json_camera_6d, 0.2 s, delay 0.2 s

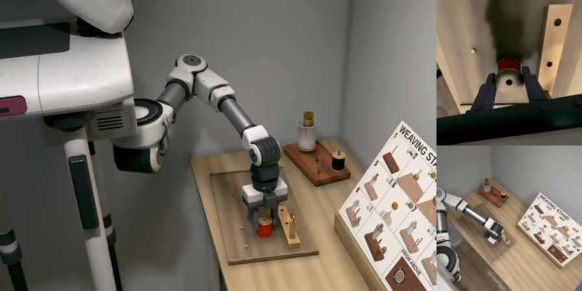R 126 208 1537, 4 86 51, 94 -20 27, 41. Base. Camera 1857, -4 -86 -51
{"arm": {"position": [0.126, 0.208, 1.537], "rotation": [-0.337, -0.470, 0.816, 0.941, -0.202, 0.273], "gripper": 0.041}, "base": [0.000, 0.000, 0.000]}

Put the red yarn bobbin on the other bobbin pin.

{"arm": {"position": [0.125, 0.198, 1.532], "rotation": [-0.337, -0.470, 0.816, 0.941, -0.203, 0.272], "gripper": 0.037}, "base": [0.000, 0.000, 0.000]}
